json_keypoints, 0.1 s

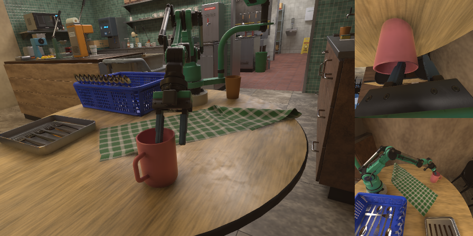R 507 -189 94, 54 -24 -80, 41 91 0, 36. Camera 868 -243 278, -91 18 -36, 22 97 -8
{"arm": {"points": [441.8, -159.8, 190.3, 495.6, -214.2, 93.9, 518.3, -163.5, 93.9]}}

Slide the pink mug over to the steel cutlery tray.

{"arm": {"points": [445.8, -161.6, 184.5, 499.5, -215.9, 87.8, 522.2, -165.2, 87.9]}}
